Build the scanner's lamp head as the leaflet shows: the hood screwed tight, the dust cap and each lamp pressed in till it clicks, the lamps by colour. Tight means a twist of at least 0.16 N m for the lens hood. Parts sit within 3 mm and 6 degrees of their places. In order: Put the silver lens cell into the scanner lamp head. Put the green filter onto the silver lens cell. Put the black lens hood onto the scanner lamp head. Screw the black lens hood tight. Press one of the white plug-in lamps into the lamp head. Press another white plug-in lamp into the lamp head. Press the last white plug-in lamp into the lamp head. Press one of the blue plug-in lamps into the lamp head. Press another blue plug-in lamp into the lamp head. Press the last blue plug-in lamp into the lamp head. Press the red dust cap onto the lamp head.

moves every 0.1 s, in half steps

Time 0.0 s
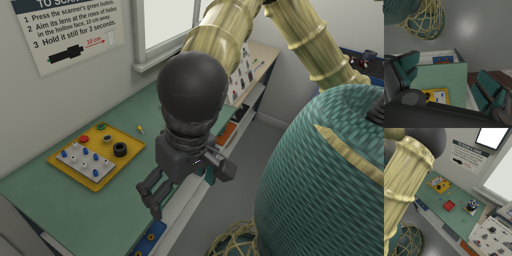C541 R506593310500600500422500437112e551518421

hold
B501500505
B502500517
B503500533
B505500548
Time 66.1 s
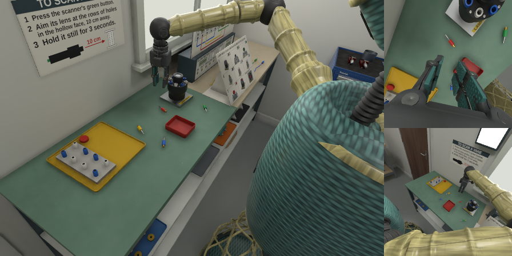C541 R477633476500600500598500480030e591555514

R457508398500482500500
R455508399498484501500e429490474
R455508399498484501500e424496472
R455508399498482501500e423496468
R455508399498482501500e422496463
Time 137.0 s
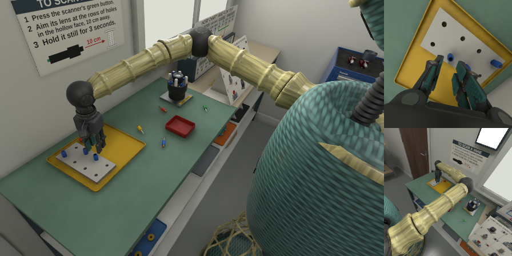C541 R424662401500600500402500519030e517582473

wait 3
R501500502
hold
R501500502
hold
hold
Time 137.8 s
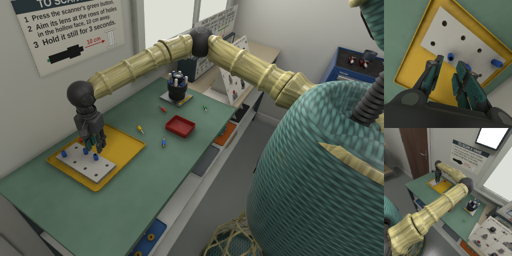C541 R424663401500600500402500519030e518582474

hold
R499514498
R497530500
R497540500
R499538498
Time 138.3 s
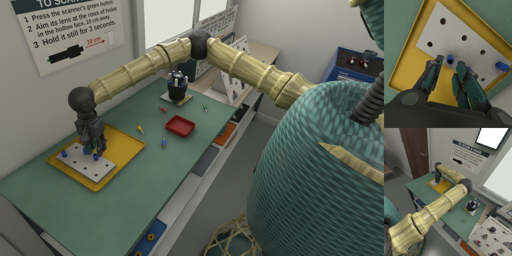C541 R424669401500600500402500519030e517585473

R502528499
R500516500
R500506500
hold
R502500499500500500470
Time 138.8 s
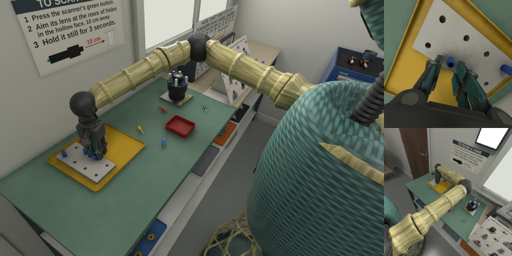C541 R424672401500600500402500519030e516587473

hold
hold
hold
hold
hold
R500486500
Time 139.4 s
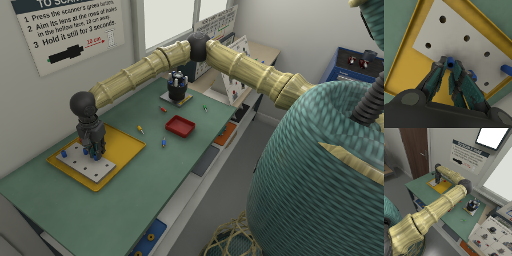C541 R424672401500600500402500519015e516587473

R500470500
R500450500
R500436500500502500500
R504420505500504500500e512466508
R509408514500506500500
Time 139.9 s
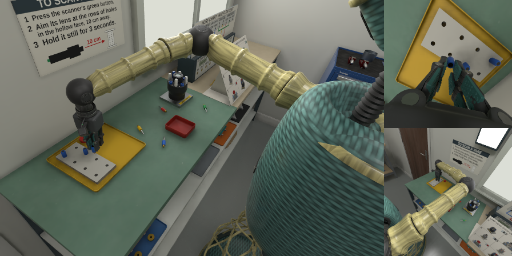C541 R424658401500600500402500521015e518579474

R523410533500510500500
R536422553499514498500
R549448574500514497500
R555468584500514497500
R559482589500514500500
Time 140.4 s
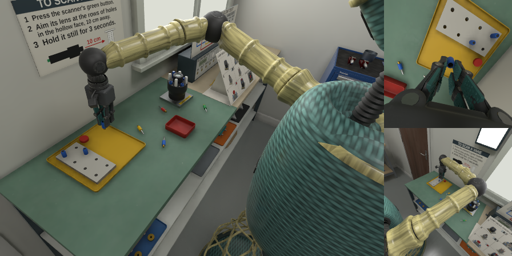C541 R435640417500600500405500532015e532569486

R560486591500514500500
R561488592500514497500e580500561
R560486591500514497500
R559488589500516497500
R560488588502516499500
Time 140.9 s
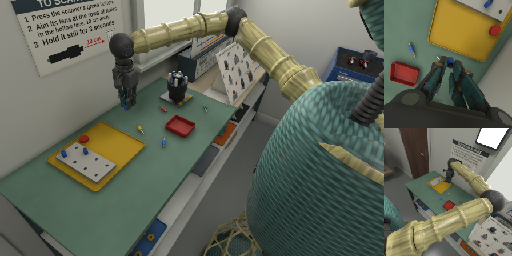C541 R451636442500600500411500545015e555568503

R560488588500514500500
R560486591500514500500e586506543
R560488591500514497500e582512539
R560488591500514497500
R559488589502514499500
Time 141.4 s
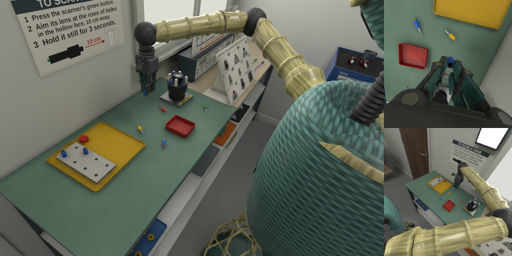C541 R467633467500600500417500556015e578569514

R560486588502514499500
R559486589500514500500
R559486589500514500500
R559486589502514499500e577514517
R559486589502514499500
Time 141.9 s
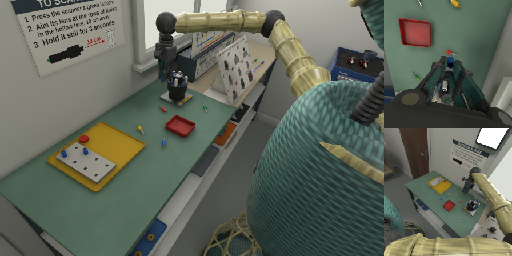C541 R484629492499600500426500567015e601571520

R559488589502514499500
R559486589502516499500
R560486588502516499500
R557486588500514500500
R559494589500514500500e559520503
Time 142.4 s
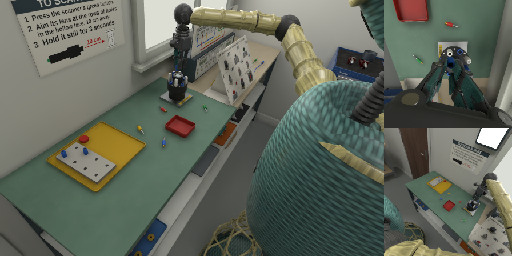C541 R500626516499600500436500577015e621574522

R556506583502514499500e554524502
R540536560502512499500e538526502
R523562533502508499500
R507568512
R501554502
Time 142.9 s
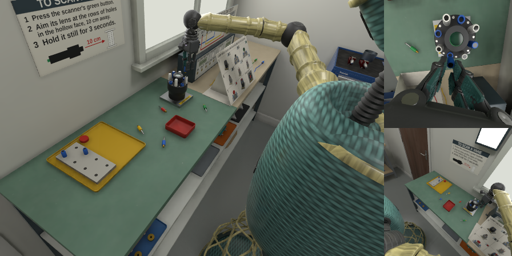C541 R509637531500600500443500582015e629581523

R500536497
R500522497
hold
hold
R500498497
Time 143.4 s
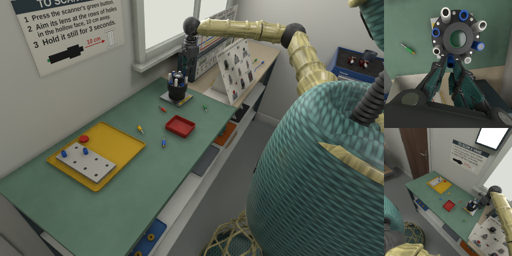C541 R509643531500600500443500582015e630582523

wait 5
R497498497
hold
hold
hold
R502500499
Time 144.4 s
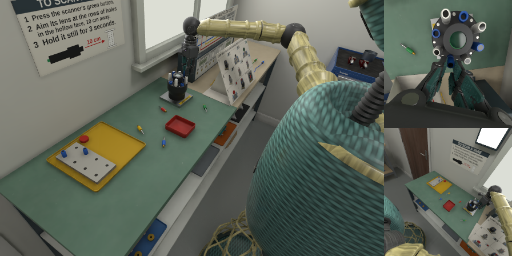C541 R509643531500600500443500582015e629582523

R502504499
R500506500
R499506498
R499508498
R500510497
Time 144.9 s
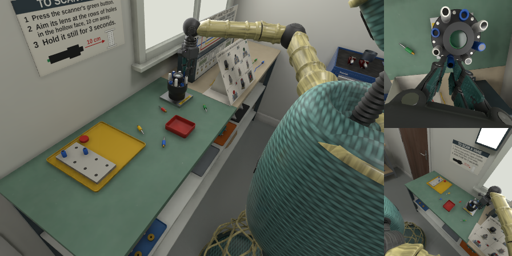C541 R509644531500600500443500582015e629582523

R500512497
R499514498
R499516498
R499518498
R500522497
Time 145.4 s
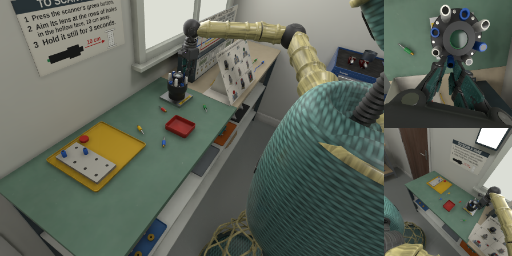C541 R509645531499600500443499582015e630583523

R500524497
R500518497499500498500
R500518497
hold
hold
R499510498
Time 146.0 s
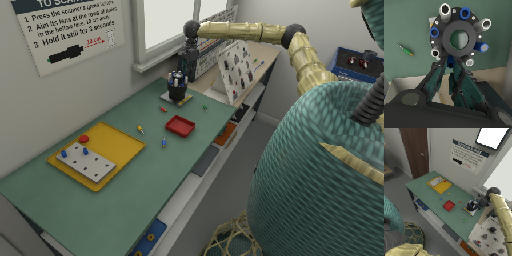C541 R509646531499600500443499582015e630583523

R499504498
R500500497
R500498497
R500496497
hold
hold
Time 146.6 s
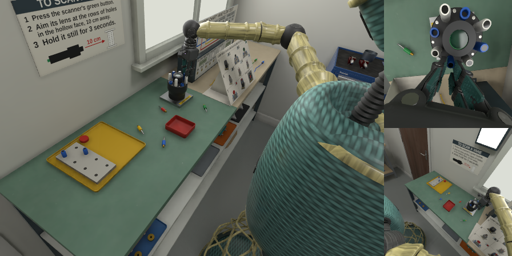C541 R509646531500600500443500582015e629583523

R500498497500500500510
R499498498500500500506
hold
hold
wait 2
R500500497
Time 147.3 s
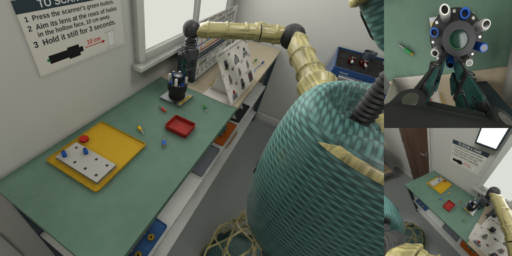C541 R509646531500600500443500582021e629583523

hold
hold
hold
R500480500
R499458498
R495438491500502500500
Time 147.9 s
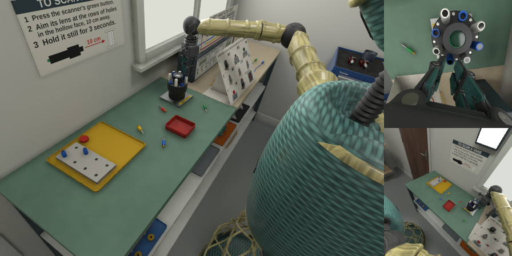C541 R509640531500600500443500582021e629582523

R487432482500504500500
R467446457500508500500e469484500
R448466431502510499509
R438488416502510499500
R436500410500510500500
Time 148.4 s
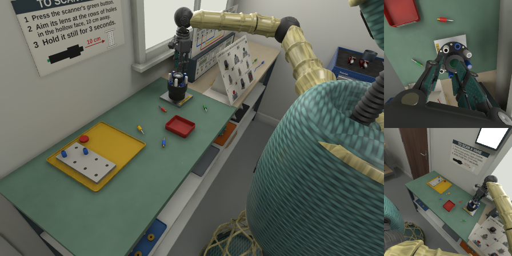C541 R497631515500600501450500587030e620576522

R437506412498510501500
R435508413500508500500
R435508413500508500500e424488490
R436508410498510501500e422492487
R436508410498510501500e422490484
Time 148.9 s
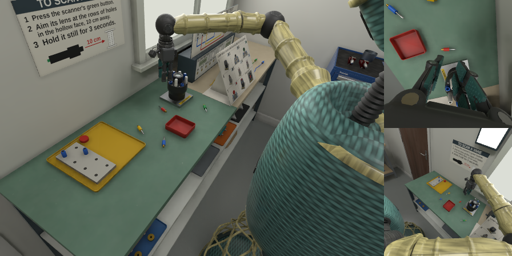C541 R480633491500600500458500591030e599572520

R434506412500510500500e419486481
R435508413500510500500e420488479
R435508413498510501500
R437508412498510501500
R436506410501508502500
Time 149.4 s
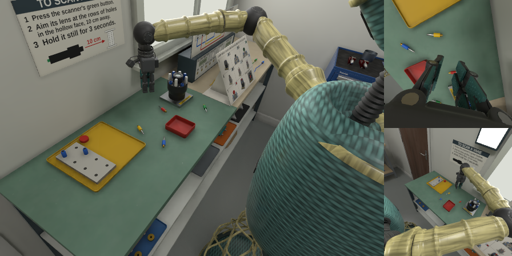C541 R462635467501600500467500594030e576568513

R435508413501508502500
R435506413498510501500e418498461
R435508413498510501500e419502459
R435508413501510502500e415500451
R437508412501510502500
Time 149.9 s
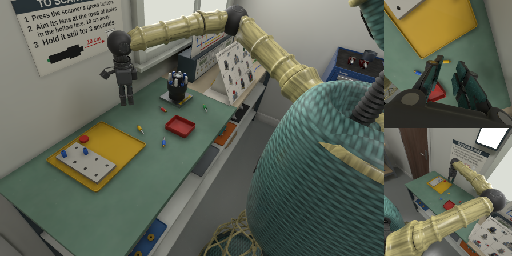C541 R445637443501600500476500597030e552566501

R437508412498510501500
R435508413498508501500
R435508413501508502500
R435508413501510502500
R438510413500510503500
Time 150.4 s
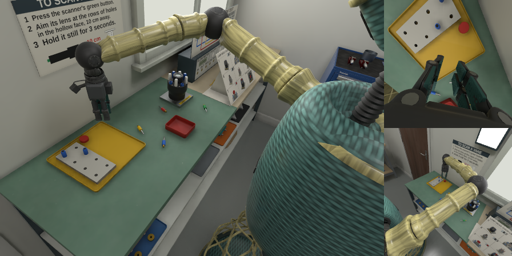C541 R427640419501600500485500599030e531566483

R439524418500510503500
R444542427498510501500e437530438
R458562444500510500500e450542453
R472574463501508502500
R486568483500506503500
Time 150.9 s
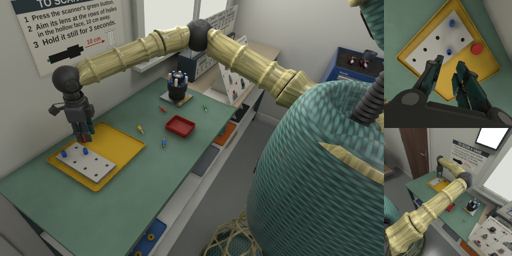C541 R415654404501600500493500600030e515574468

R498558494500506503500
R501542502
R501526502
R500510500
hold
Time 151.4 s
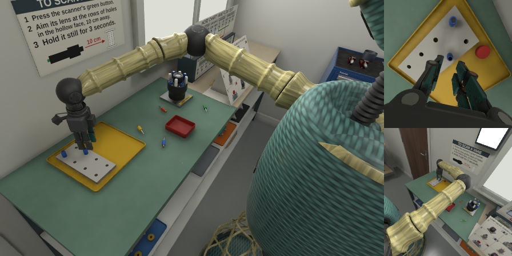C541 R415662403500600500495500600030e514579468

hold
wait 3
R501500502
hold
hold
R502500499
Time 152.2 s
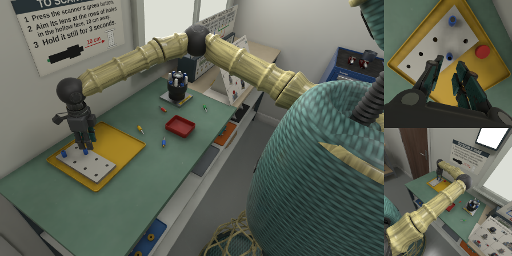C541 R415662404500600500495500600030e514579468

hold
R500502500
R500514500
R500530497
R500540497
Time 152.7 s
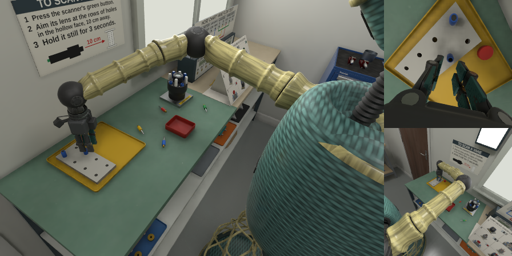C541 R415667403500600500495500600030e514580468

R499542498
R500530500
R500514500
R500504500
R500502500
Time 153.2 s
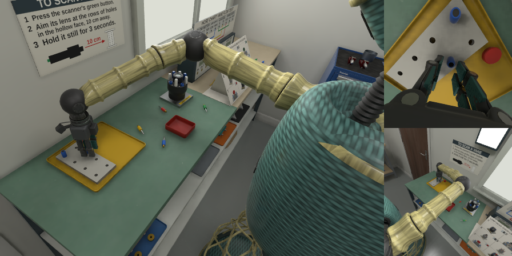C541 R415672403500600500495500600030e513584467

R500500500500500500470
hold
hold
hold
hold
hold
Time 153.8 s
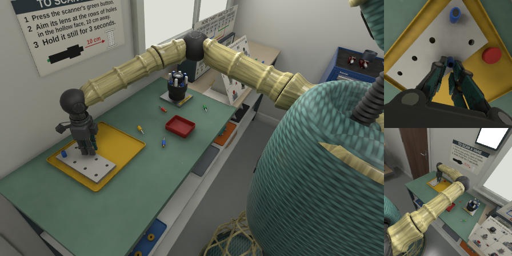C541 R415672404500600500495500600015e513584467

R500488500
R500472500
R502452499
R502438499
R504420505499504498500
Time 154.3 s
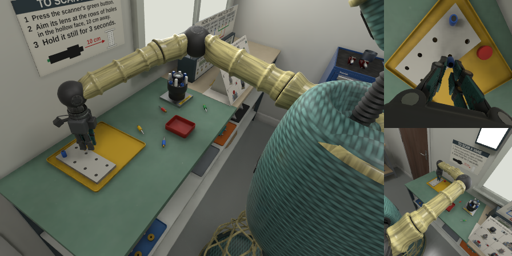C541 R415663404499600500495500600015e514579468

R509410511499510498500
R523408528500516500500
R540420545500520500500
R555444563499520498500
R563466575500520497500e569478567
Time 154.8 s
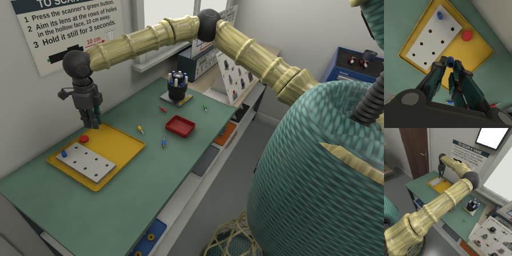C541 R424642413499600500510500600015e525566477

R567478580500520497500e572486568
R569484580500520497500e575486565
R569486580500520497500e578488562
R569486580500520500500e578492560
R569488580500520500500
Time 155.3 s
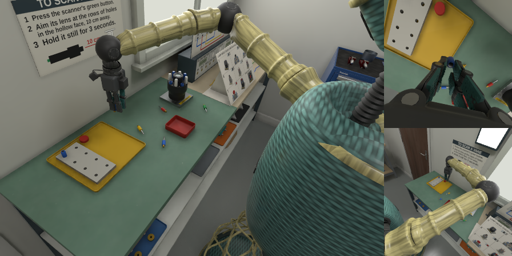C541 R442637435499600500528500596015e546562495

R569486580500520497500
R571486582500522497500
R569488580500522497500
R569486580502520499500
R569488580502520499500e589506541
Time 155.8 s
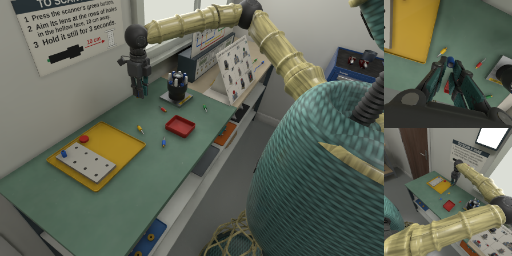C541 R461633457500600500546500589015e569560508

R569486580499520498500
R569486580499520498500
R568486581502520499500
R568484579502520499500
R568486579502522499500e586516522
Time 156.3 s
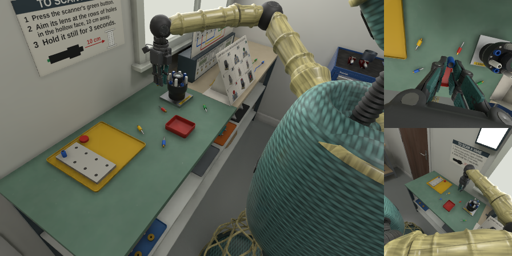C541 R480629479499600500563501578015e594562516

R568484579502520499500
R568486579499520498500
R568486579499520498500
R568494579502520499500
R564508574502520499500
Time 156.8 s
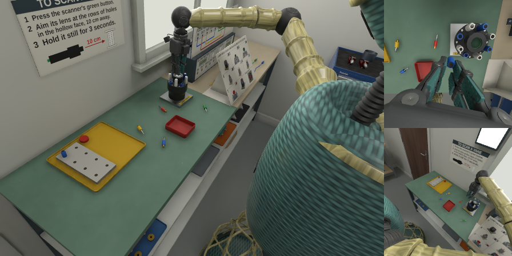C541 R499626501499600499576501564015e618567520

R545536554502516499500
R526562531502512499500e524536506
R509566511e509528505
R501554502e503516503
R500536497e497512503
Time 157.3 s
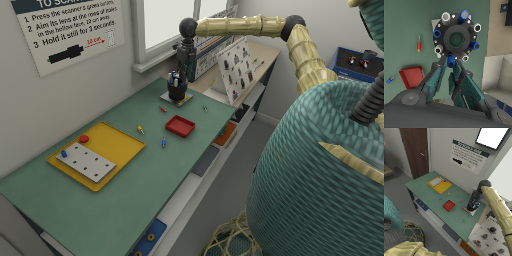C541 R505639509500600500582500557015e625574522

R500522497
hold
hold
hold
hold
hold
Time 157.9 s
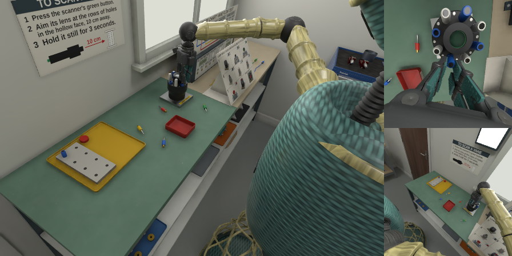C541 R505642509500600500582500557015e625575522

R499500498
hold
hold
R500498497
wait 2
R499500498
R500502497
R502506499
R502508499
